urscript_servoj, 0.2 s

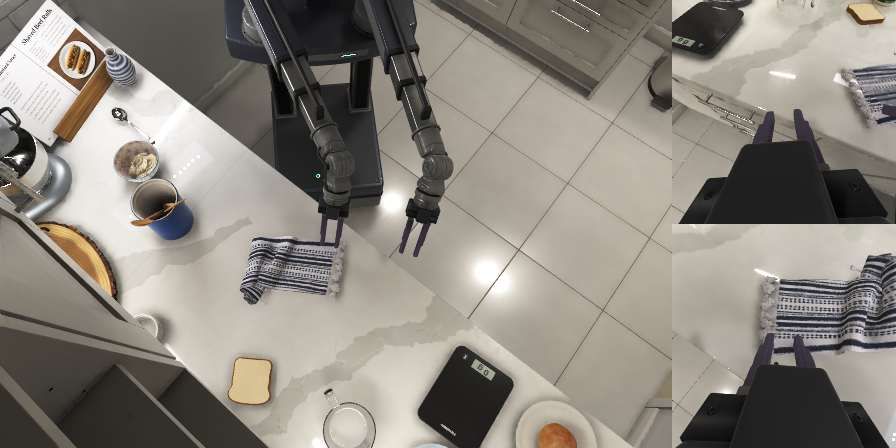R joints -18 89 91 -23 -59 41, 742 -33 44, 59 -17 -79, -28 -96 0, 28. L joints 8 75 113 31 -51 -35, 795 177 74, 68 -31 -67, -32 -94 10, 28. Torso joints 654. Camera 1161 -50 1343, -34 3 -94, 9 100 0
servoj([-0.3110, 0.089, 0.091, -0.4089, -1.0377, 0.7073]) # right
rq_move(164) # right
servoj([0.1369, 0.075, 0.113, 0.5380, -0.8865, -0.6172]) # left
rq_move(166) # left
set_torso([0.654])

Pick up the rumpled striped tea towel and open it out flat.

servoj([-0.3054, 0.092, 0.094, -0.3783, -1.0624, 0.6885]) # right
